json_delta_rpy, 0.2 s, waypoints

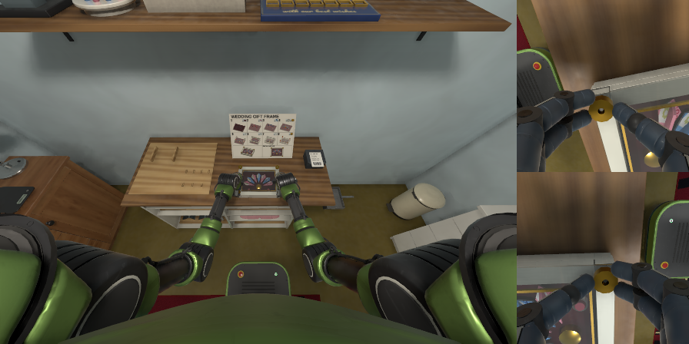R 563 -123 869, -4 -1 -100, -100 -7 4, 16, tips 0 -17 145, 12 16 146, -12 17 146. L 564 117 868, -3 1 -100, 95 -32 -4, 17, tips 0 18 145, 12 -16 145, -12 -18 146. Base. Head 0 57. Camera 128 0 1786, 53 0 -85, 0 -100 0

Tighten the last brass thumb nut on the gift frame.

{"right": {"position": {"x": 0.1, "y": -0.1, "z": 0.4}, "rotation": {"roll": 0.0, "pitch": 0.1, "yaw": -8.5}, "grip": 0.00, "thumb": {"thumb_x": 0.0, "thumb_y": 9.9, "thumb_z": -3.3}, "index": {"index_x": 0.0, "index_y": -6.1, "index_z": -1.4}, "middle": {"middle_x": 0.0, "middle_y": -8.7, "middle_z": -1.8}}, "left": {"position": {"x": -0.7, "y": 0.1, "z": 0.1}, "rotation": {"roll": 0.0, "pitch": 0.3, "yaw": -9.0}, "grip": 0.01, "thumb": {"thumb_x": 0.0, "thumb_y": -11.3, "thumb_z": -3.8}, "index": {"index_x": 0.0, "index_y": 6.6, "index_z": -1.3}, "middle": {"middle_x": 0.0, "middle_y": 9.7, "middle_z": -2.8}}, "base": {"forward": 0.1, "left": 0.0, "turn_left": 0.0}}
